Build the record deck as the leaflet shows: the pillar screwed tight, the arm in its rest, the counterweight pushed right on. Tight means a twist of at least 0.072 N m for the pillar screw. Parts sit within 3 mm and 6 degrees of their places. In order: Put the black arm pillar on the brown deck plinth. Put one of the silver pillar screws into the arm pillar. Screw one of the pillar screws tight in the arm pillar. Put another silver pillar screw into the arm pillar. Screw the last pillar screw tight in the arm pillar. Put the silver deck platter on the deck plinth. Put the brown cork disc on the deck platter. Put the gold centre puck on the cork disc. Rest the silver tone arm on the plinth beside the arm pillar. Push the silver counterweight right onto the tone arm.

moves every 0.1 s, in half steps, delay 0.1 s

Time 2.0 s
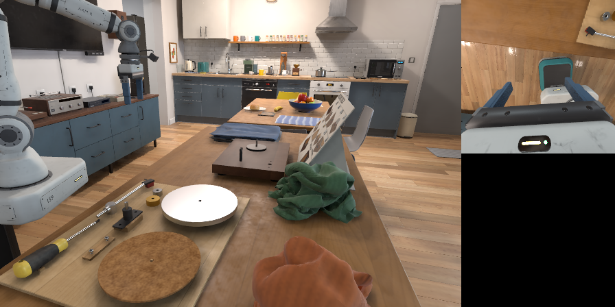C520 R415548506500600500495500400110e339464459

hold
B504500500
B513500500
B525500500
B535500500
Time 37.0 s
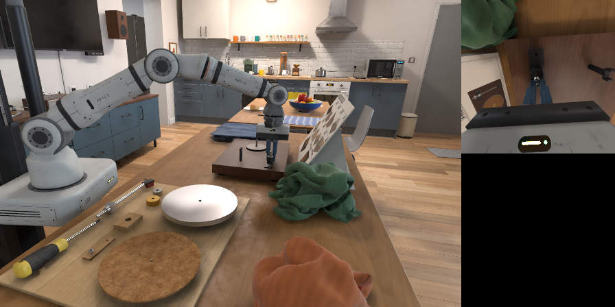C520 R540596486499600500404500529008e451515470

R499500498502538499500
R499500498500538500500
R499500498498538501500
R499500498498538501500
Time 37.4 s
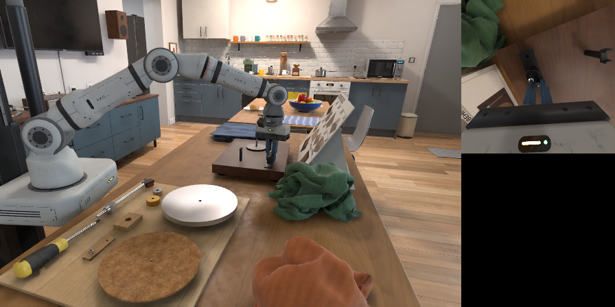C520 R540596486500600500414500551008e451514470

R499500498500538500500
R499500498500538500500
R499500498500540500500
R499500498500538500500
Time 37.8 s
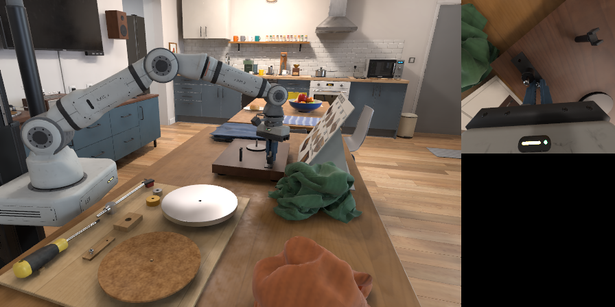C520 R540596486500600500432500573008e451514470

R499500498500536500500
R499500498498524501500
hold
hold
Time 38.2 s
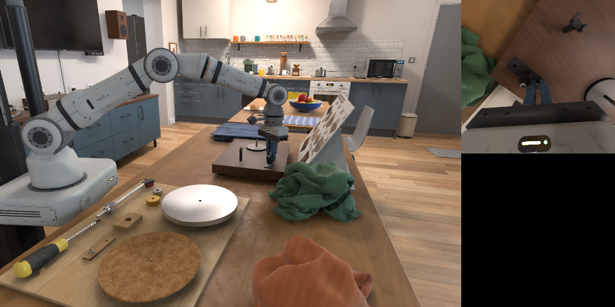C520 R540596486500600500449500586008e451514470

hold
R499500498500498500514
R499500498500498500504
hold
hold
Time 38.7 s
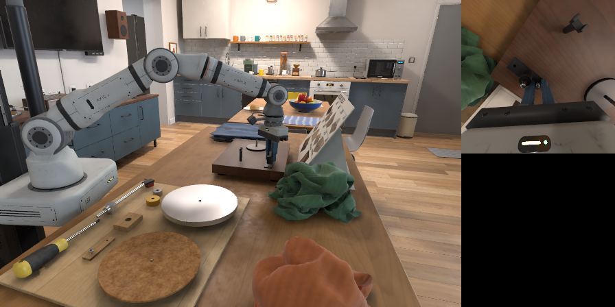C520 R540596486500600500448500586018e451514470

hold
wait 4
R501500502
hold
hold
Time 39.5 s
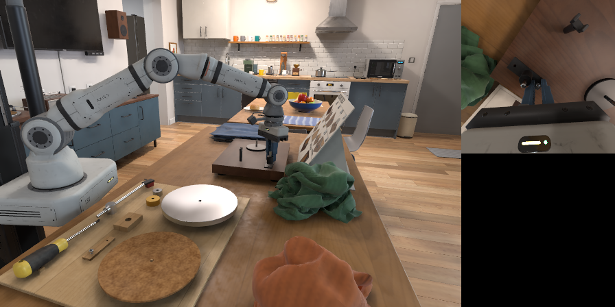C520 R540596486500600500448500585012e451514470

hold
R498500501500458500500
R498500501500414500500
R500502500500392500500
R500500500500390500500
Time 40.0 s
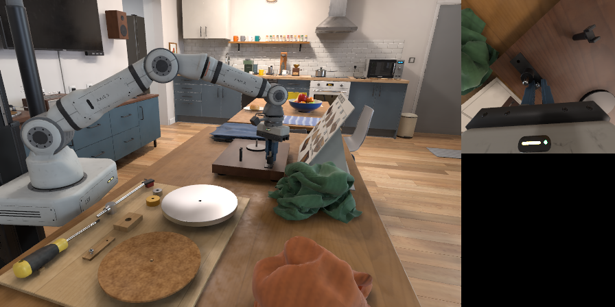C520 R540596486500600500426500567012e451514470

R499500498500390500500
R499500498500392500500
R500500500500392500500
R500500500500398500500
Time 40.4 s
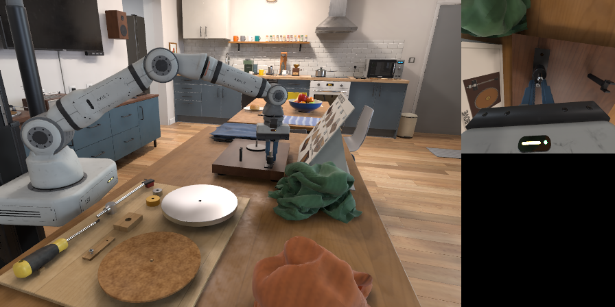C520 R540596486500600500400500495012e451514470

R500500500500434500500
R500500500500474500495
hold
hold
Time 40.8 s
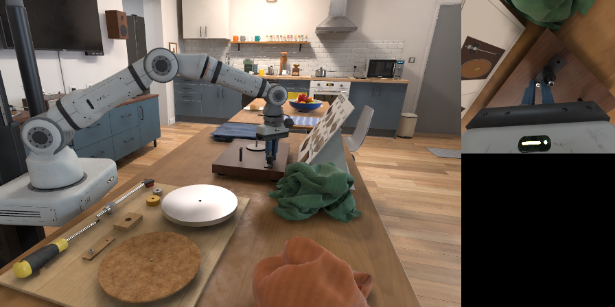C520 R540596486500600500414500448012e451514470

hold
hold
hold
R500500500500524500500
R500500500500564500500
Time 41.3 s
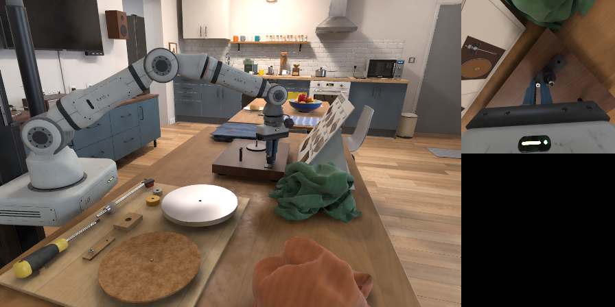C520 R540596486500600500412500453008e451514470

R499500498500596500500
R499500498500608500500
R499500498500610500500
R499500498500610500500
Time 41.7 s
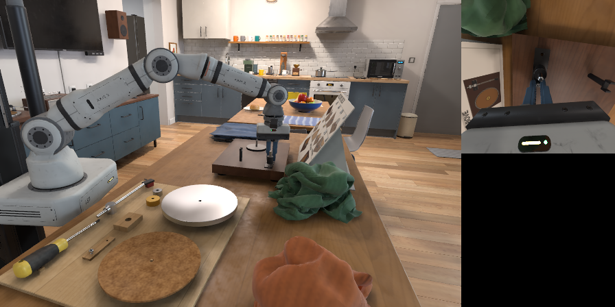C520 R540596486500600500401500514008e451514470

R499500498500610500500
R500500500500610500500
R500500500500586500504
R500500500500544500500
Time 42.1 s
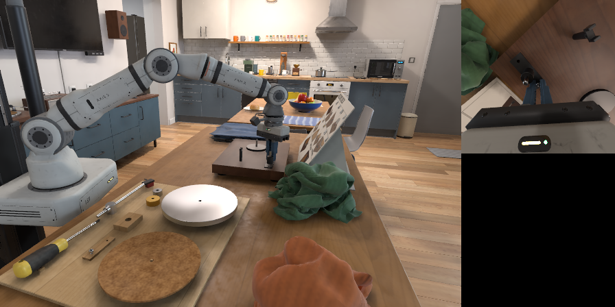C520 R540596486500600500439500580008e451514470

hold
hold
R500500500500476500500
R500500500500434500500
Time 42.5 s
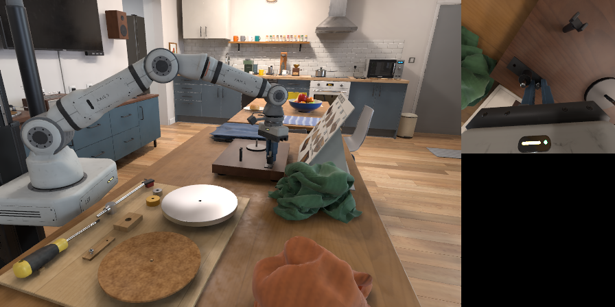C520 R540596486500600500447500585012e451514470

R500500500500402500500
R500500500500392500500
R499500498500392500500
R499500498500390500500
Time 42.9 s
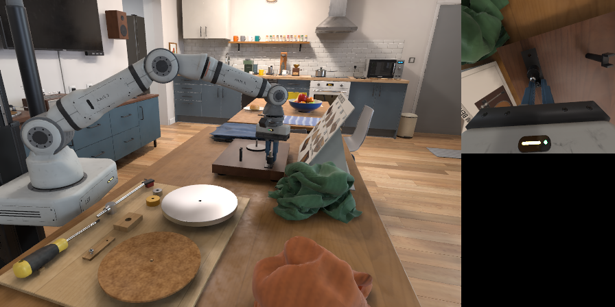C520 R540596486500600500406500533012e451514470

R500500500500390500500
R500500500500390500500
R500500500500414500495
R500500500500456500500
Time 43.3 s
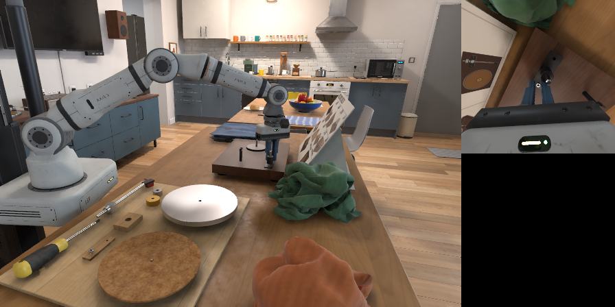C520 R540596486500600500409500458012e451514470

R500500500
hold
R500500500500524500500
R500500500500566500500
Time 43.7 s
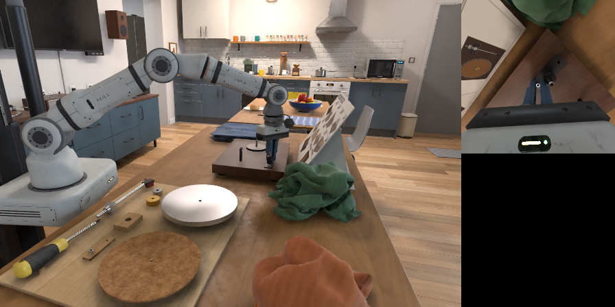C520 R540596486500600500414500449008e451514470

R500500500500598500500
R500500500500608500500
R500500500500608500500
R500500500500610500500
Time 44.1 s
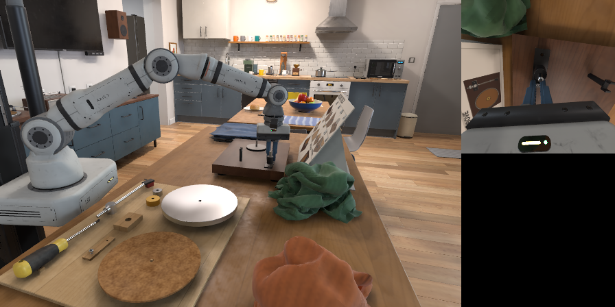C520 R540596486500600500401500514008e451514470

R500500500500610500500
R500500500500610500500
R500500500500586500504
R500500500500544500500
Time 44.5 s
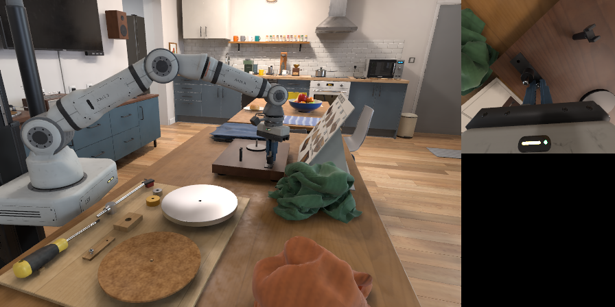C520 R540596486500600500439500580008e451515470

hold
hold
R500500500499476498500
R500500500499434498500
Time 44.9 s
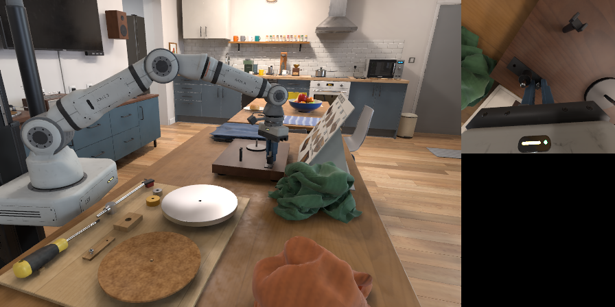C520 R540596486500600500447500585012e451515470

R500500500500402500500
R499500498501392502500
R499500498500392500500
R500500500500392500500
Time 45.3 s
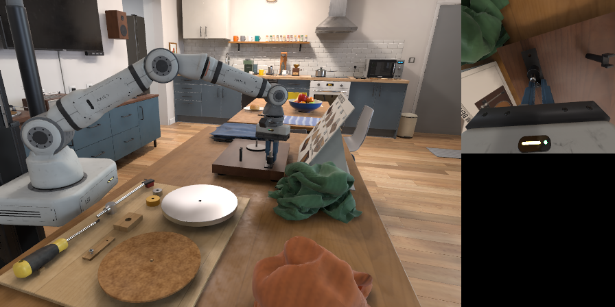C520 R540596486500600500406500533012e451514470

R498500501500390500500
R500500500500390500500
R499500498500414500500
R500500500500456500500
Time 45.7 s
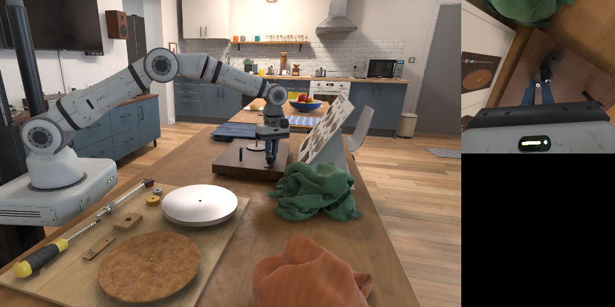C520 R540596486500600500409500458012e451514470

hold
hold
R500500500500500500495
hold
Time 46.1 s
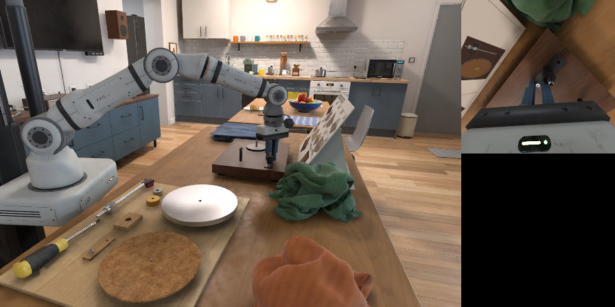C520 R540596486500600500414500448012e451514470

hold
hold
R500500500500524500500
R500500500500566500497
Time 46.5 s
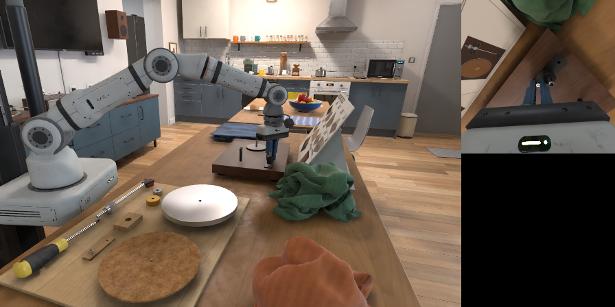C520 R540596486500600500414500449008e451514470

R499500498500598500500
R499500498500608500500
R500500500500608500500
R500500500500608500500
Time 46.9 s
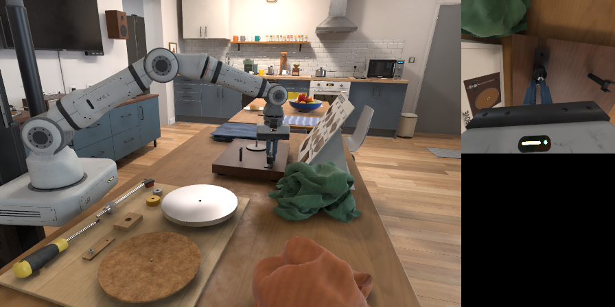C520 R540596486500600500401500514008e451514470

R500500500500610500500
R500500500500610500500
R500500500500586500505
R500500500500544500500
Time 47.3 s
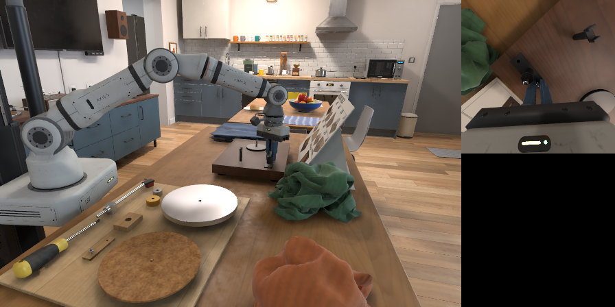C520 R540596486500600500439500579008e451514470

hold
hold
hold
hold
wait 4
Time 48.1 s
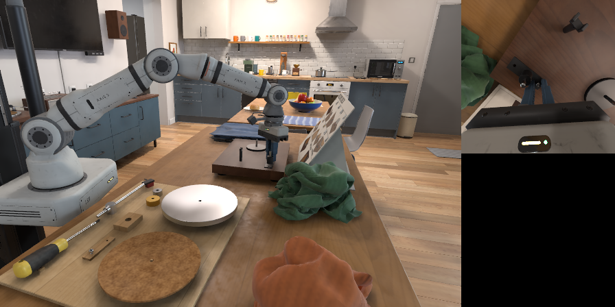C520 R540596486500600500448500585013e451514470

hold
R500498500500494500500
R500498500500458500500
R500498500500416500500
R500498500500394500500
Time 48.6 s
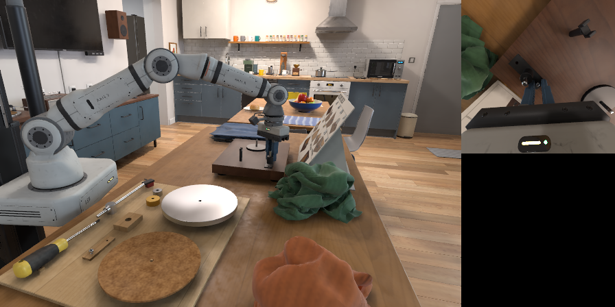C520 R540596486500600500432500573013e451514470

R500500500500392500500
R498500501500392500500
R498500501500390500500
R500498500500390500500
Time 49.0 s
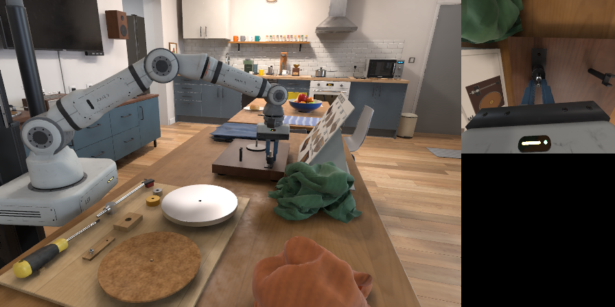C520 R540595486500600500400500494013e451514470

R499500498500398500500
R499500498500434500500
hold
hold
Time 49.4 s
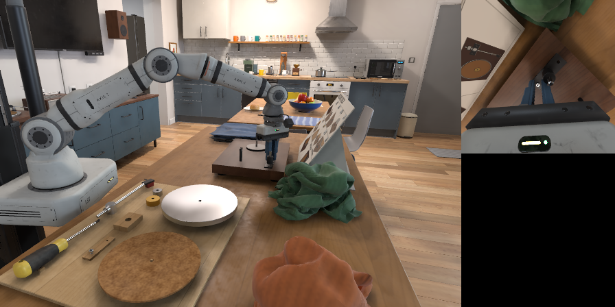C520 R540595486500600500414500448013e451514470

R500500500500500500495
hold
hold
hold
R500498500500508500497
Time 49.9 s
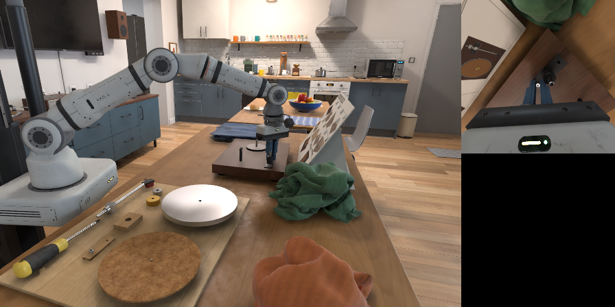C520 R540596486500600500415500448008e451514470

R500498500500544500500
R500498500500584500500
R500498500500604500500
R500500500500608500500
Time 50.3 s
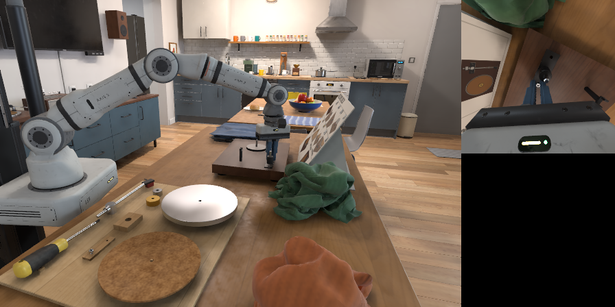C520 R540596486500600500401500485008e451514470

R500498500500610500500
R500498500500610500500
R500498500500610500500
R500498500499602498505
